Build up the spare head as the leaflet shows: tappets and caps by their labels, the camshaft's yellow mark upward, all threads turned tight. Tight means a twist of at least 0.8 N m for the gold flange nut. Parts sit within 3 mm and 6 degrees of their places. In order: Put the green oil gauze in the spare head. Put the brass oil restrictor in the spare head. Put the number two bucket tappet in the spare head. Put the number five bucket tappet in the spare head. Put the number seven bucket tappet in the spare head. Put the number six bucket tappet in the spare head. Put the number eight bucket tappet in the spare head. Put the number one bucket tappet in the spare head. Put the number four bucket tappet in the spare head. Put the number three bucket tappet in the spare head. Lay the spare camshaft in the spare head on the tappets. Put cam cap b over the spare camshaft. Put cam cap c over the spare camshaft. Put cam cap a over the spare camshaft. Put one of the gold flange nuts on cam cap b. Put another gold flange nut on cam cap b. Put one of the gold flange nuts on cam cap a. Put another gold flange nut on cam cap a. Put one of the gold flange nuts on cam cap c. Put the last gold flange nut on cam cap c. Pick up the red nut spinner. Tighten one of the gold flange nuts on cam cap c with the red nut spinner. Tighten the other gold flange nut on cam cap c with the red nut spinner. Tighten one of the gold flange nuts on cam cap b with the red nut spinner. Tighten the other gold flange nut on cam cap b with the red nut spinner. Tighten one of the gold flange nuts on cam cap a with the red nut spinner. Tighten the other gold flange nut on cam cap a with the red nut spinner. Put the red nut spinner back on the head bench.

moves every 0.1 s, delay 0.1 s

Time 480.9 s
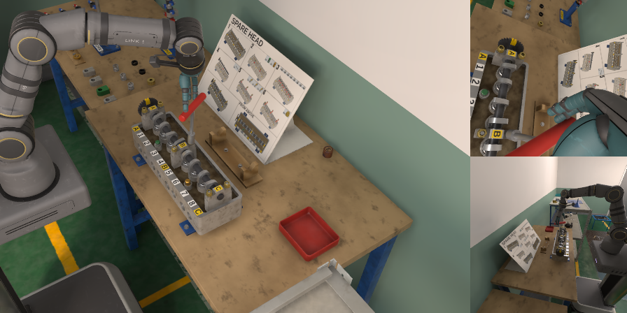C545 R474696498497594466506535594081t513492604i518587605m504587605e400636475

R497500449500486499500
R472500462500486499500
R457500482500487500500
R456500510500487500500
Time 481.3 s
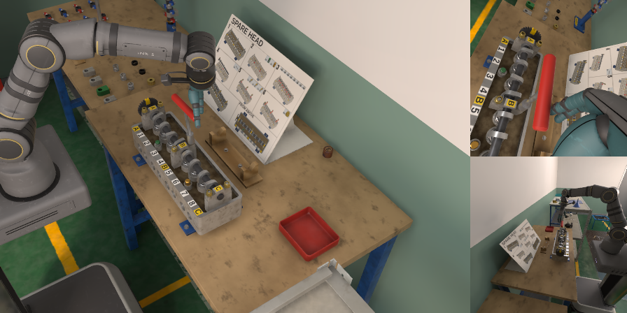C545 R475696483504594466491534593081t513492604i518588605m503588605e399635471

R465500532500487501500
R488500547500486501500
R511500551500486501500
R536501539500487500500
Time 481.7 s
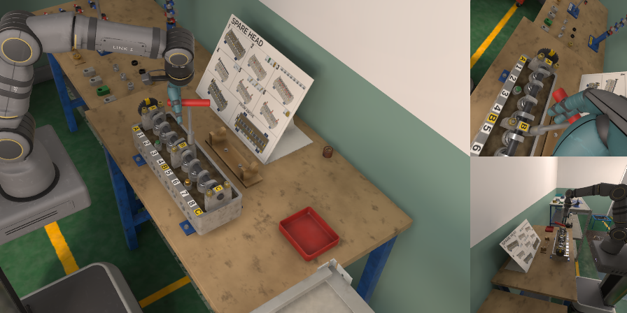C545 R466696492508594467478534591081t513492604i518587605m503587606e396634473

R551501521500487500500
R553501494500487500500
R545501471500487500500
R522501455500487500500
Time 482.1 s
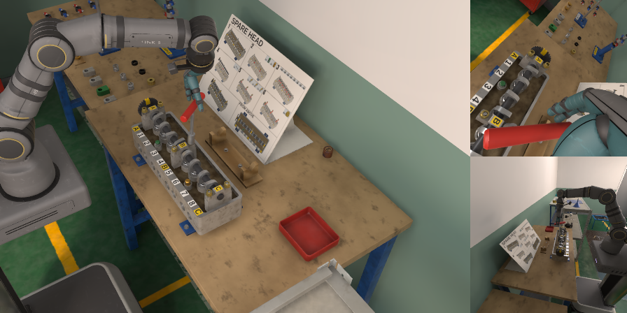C545 R480696498512594468464534587081t513492604i518587605m504588605e412643475

R498500451500487499500
R473500462500487499500
R458500482500487500500
R455500509500486500500
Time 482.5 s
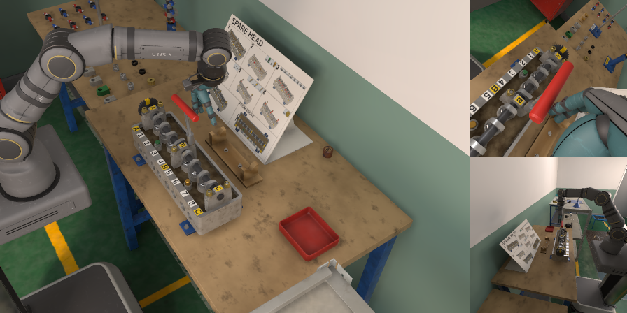C545 R480696485518594470453534581081t513492604i518587605m503588605e407640471

R463500532500486500500
R485500548500486501500
R506500553500487501500
R518501543500490501500
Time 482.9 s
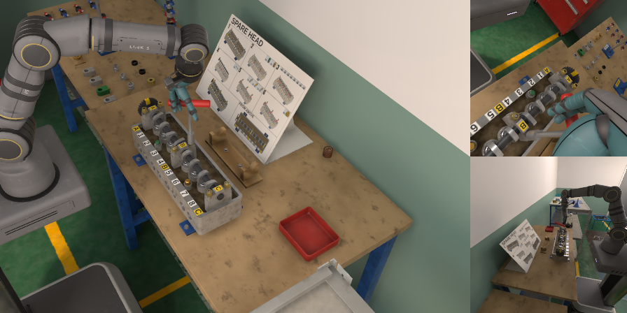C545 R470696492522594473443535574081t513492604i518587605m503587606e401636472

R520502528501493501500
R512505512504497504500
R503508502509499508500
R497513497513500512500
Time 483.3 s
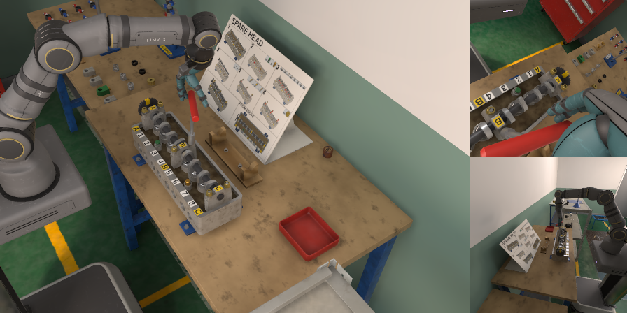C545 R475697503522594476435533569081t513492604i518587605m504588605e409642476

R494516495516500515500
R493517494516500515500
R494515494515500514500
R495511496511500510500
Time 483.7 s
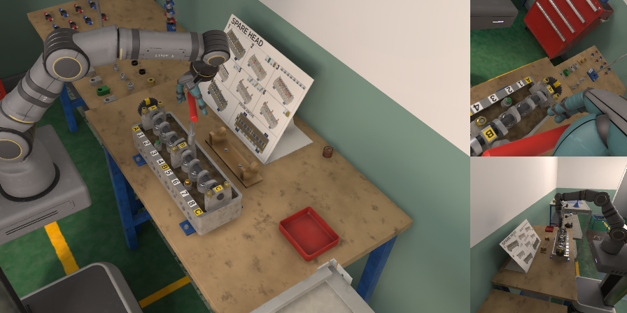C545 R473702502507599493432510572081t513492604i518587605m503588605e415645472

hold
hold
hold
hold
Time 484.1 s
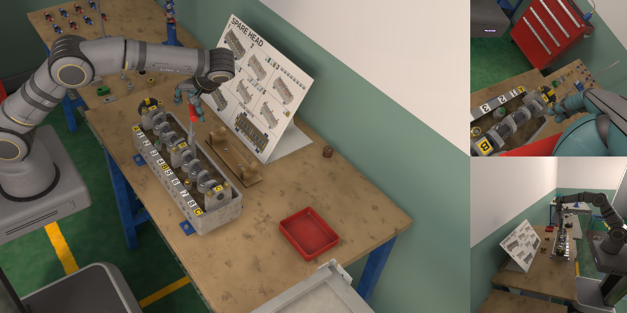C545 R472704502500600500431500573081t513492604i518587605m503588605e416647471

hold
hold
hold
R500500499
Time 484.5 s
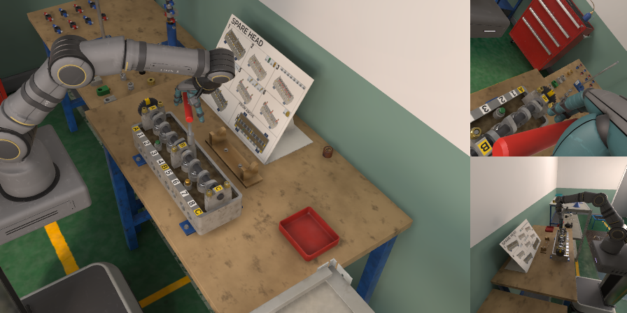C545 R472705502500600500431500573081t513492604i518587605m503588605e416647471

hold
hold
hold
R500500500500513500500
R500500500500528500500
